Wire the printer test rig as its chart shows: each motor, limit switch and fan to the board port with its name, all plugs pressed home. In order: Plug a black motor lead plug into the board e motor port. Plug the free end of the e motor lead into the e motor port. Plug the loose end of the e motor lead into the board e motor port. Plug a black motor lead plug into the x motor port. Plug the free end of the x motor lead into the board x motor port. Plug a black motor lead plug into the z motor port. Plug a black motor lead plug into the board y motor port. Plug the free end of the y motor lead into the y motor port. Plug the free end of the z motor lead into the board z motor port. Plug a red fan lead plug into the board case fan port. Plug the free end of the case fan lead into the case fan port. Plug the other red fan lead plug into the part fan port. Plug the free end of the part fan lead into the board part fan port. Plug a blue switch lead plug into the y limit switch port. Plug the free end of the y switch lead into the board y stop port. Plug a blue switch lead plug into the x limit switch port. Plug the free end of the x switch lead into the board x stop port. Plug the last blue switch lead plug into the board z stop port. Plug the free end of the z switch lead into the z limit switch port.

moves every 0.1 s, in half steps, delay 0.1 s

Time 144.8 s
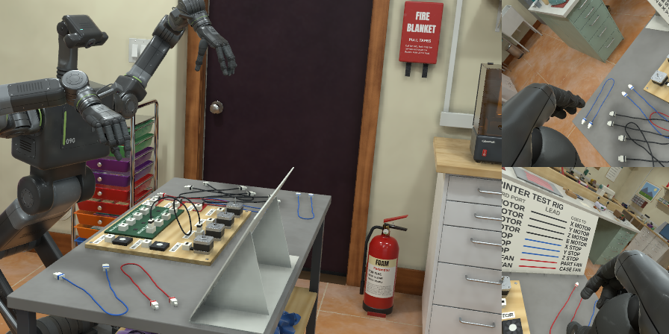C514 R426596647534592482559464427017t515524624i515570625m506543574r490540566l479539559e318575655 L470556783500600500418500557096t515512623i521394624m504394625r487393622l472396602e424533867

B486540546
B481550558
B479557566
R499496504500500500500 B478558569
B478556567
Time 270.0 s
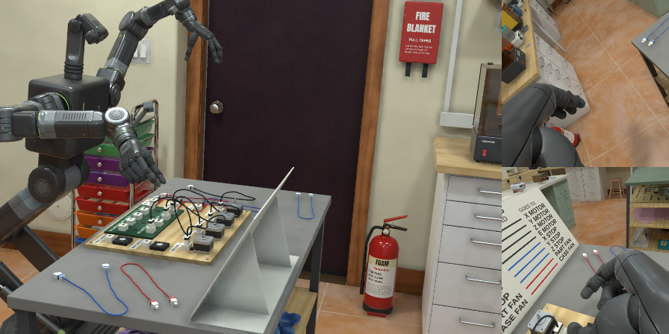C514 R447612654569570482490485402018t515524624i515570625m506543572r490540563l479539557e339589687 L455556867500600500403500522096t515512623i521394624m504394625r487393622l472396602e381534928

R519466540461446535500r500500502l500500502
R529466550464444535500r500500502
R536464563468444533500r500500502
R541458571471444531500
R544456577473446529500
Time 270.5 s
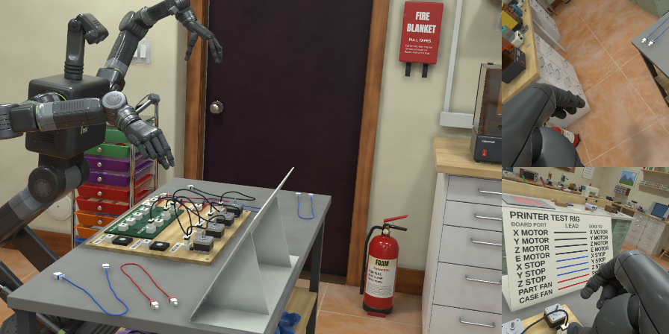C514 R452603666552584487543461419018t515524624i515570625m506543574r490540566l479539560e338587687 L455556867500600500403500522096t515512623i521394624m504394625r487393622l472396602e381534928

R544456577476448526500e538460508
R534464564484460521500
R523472544490472513500
R511486523496484507500
hold
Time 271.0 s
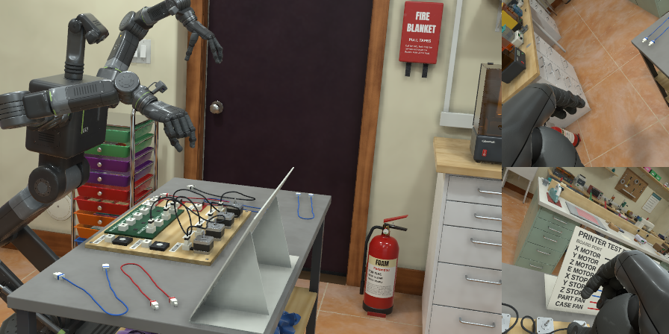C514 R461595681540591490575461446018t515524624i515570625m506543574r490540566l479539560e346579688 L455556867500600500403500522096t515512623i521394624m504394625r487393622l472396602e381534928

hold
hold
hold
B500498503
B500494510
B499487522
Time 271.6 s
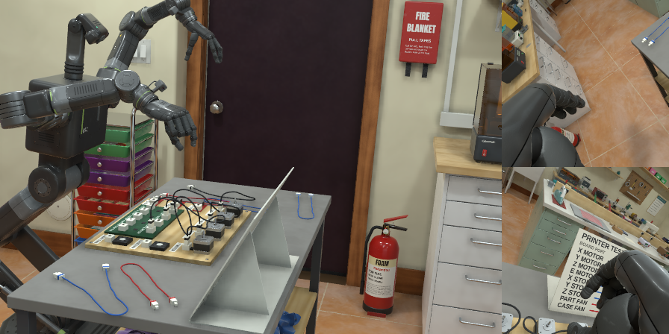C514 R461595681540591490576461447018t515524624i515570625m506543574r490540566l479539560e347579688 L455556867500600500402500522096t515512623i521394624m504394625r487393622l472396602e381534928

B499480534
B500473546
B500467555
B500462563
B500458571
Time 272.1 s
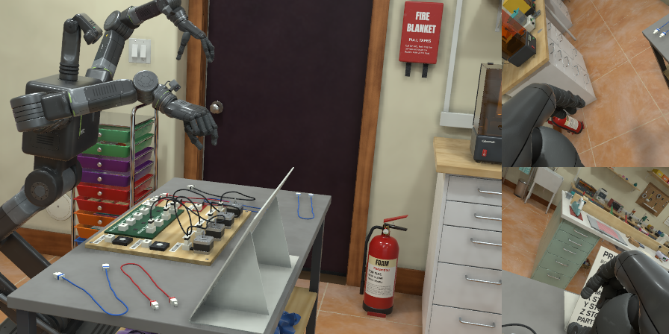C514 R476595688541591496582461458018t515524624i515570625m506543574r490540566l479539560e362579679 L446556871500600500400500509096t515512623i521394624m504394625r487393622l472396602e365534922

R500500500 B501455577
B501453579
B501452581
B501453580
B501453579
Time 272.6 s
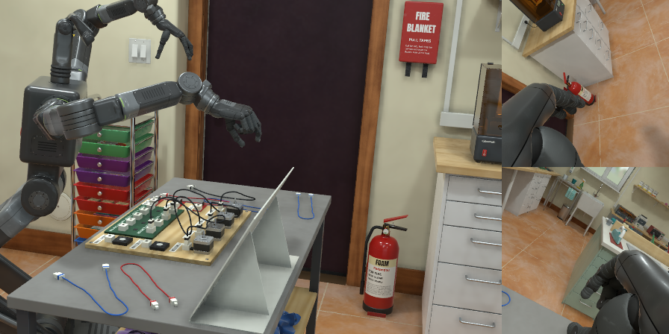C514 R505595706540591507590461482018t515524624i515570625m506543574r490540566l479539560e398579667 L426556874500600500402500482096t515512623i521394624m504394625r487393622l472396602e334534901

B500456575
B500459570
B500463563
B500468553
B500475543
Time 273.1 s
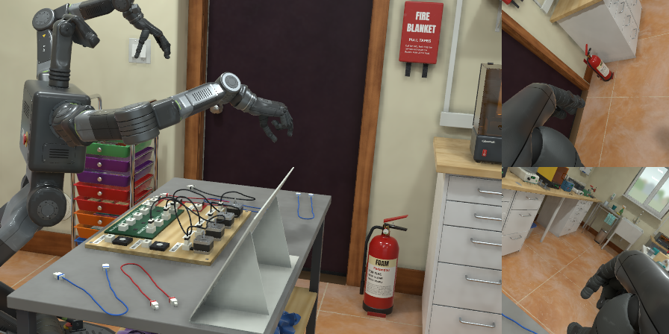C514 R527595731537591517592461506018t515524624i515570625m506543574r490540566l479539560e434579665 L407556872500600500410500456096t515512623i521394624m504394625r487393622l472396602e311534874

B500481532
B500488520
B500494509
hold
hold
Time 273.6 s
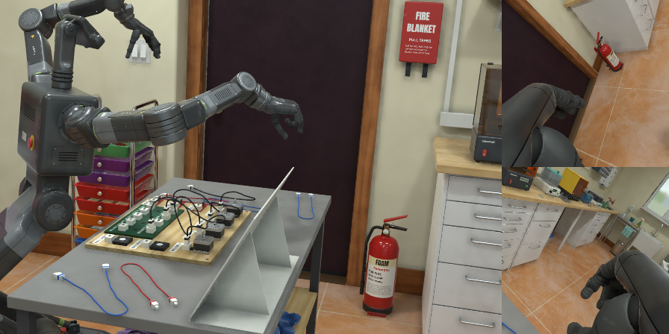C514 R534595742535591521591461516018t515524624i515570625m506543574r490540566l479539560e448579667 L400556870500600500415500447096t515512623i521394624m504394625r487393622l472396602e304534863

hold
hold
hold
hold
hold
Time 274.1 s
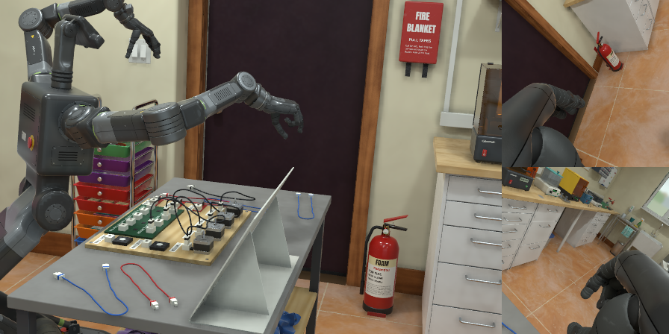C514 R534595742535591521591461516018t515524624i515570625m506543574r490540566l479539560e448579667 L400556870500600500415500447096t515512623i521394624m504394625r487393622l472396602e304534862

hold
R486506508501506507500t500501500
R470514518504516516500t501508499i501494499m500500499r500500499l500500499
R447526532507528524500t500501500i500499500m500500501r501500500
R433536540508536531500t501508499i501493499m500500499r500500499l500500498
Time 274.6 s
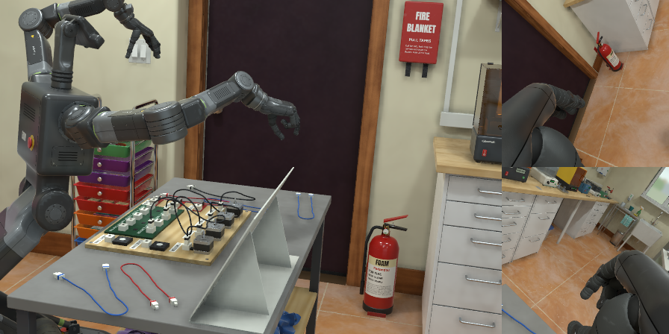C514 R530597744530593521594467508013t515527624i516568625m506543573r490540566l479539560e449578668 L400556870500600500415500447096t515512623i521394624m504394625r487393622l472396602e304534862

R421544545508544534500t500497501i499502501m500500501r500500501l501500500
R421546545507548533500
R420548544507550530500l500500501e525470554
R422548543507550530500
R422546543507552530500
